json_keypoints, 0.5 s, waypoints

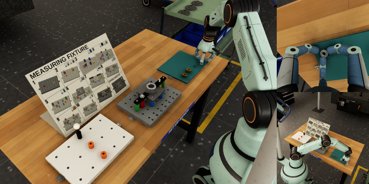R 385 -488 850, 0 0 -100, 70 72 0, 24, tips 0 -20 133, 18 10 132, -17 10 133. Base. Camera 4 610 1619, 45 -57 -69, -78 -63 1
{"arm": {"points": [385.5, -488.3, 969.8, 370.1, -504.0, 849.8, 400.7, -472.5, 849.8], "thumb": [0.0, -19.9, 132.7], "index": [17.7, 9.9, 132.2], "middle": [-17.0, 10.0, 133.1]}, "base": [0.0, 0.0, 0.000]}

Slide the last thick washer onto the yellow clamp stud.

{"arm": {"points": [381.7, -493.6, 968.7, 366.1, -509.3, 848.7, 396.8, -477.7, 848.7], "thumb": [0.0, -20.0, 132.5], "index": [17.8, 9.8, 132.1], "middle": [-17.1, 10.0, 133.2]}, "base": [0.0, 0.1, 0.000]}
